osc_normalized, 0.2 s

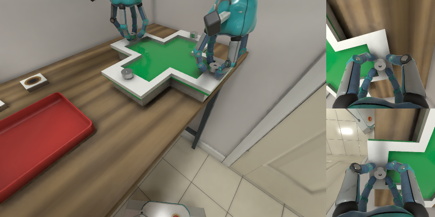R 438 -84 71, 1 1 -100, 97 23 1, 36, tips 0 -25 123, 24 0 123, 0 25 123, -24 0 123. L 597 147 72, 0 0 -100, 6 100 0, 36, tips 0 25 123, 25 0 123, 0 -25 123, -25 0 123. Base. Head 5 49. Camera 154 7 241, 65 6 -76, 9 -100 0

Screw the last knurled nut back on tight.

[-0.002, 0.002, 0.001, 0.000, 0.003, 0.008, 0.43, 0.000, 0.000, 0.000, 0.000, 0.000, 0.000, 0.000, 0.000, 0.000, 0.000, 0.000, 0.000, -0.001, 0.002, -0.003, 0.000, 0.003, 0.007, 0.43, 0.000, 0.000, 0.000, 0.000, 0.000, 0.000, 0.000, 0.000, 0.000, 0.000, 0.000, 0.000, 0.000, 0.000, 0.000, 0.000, 0.000]
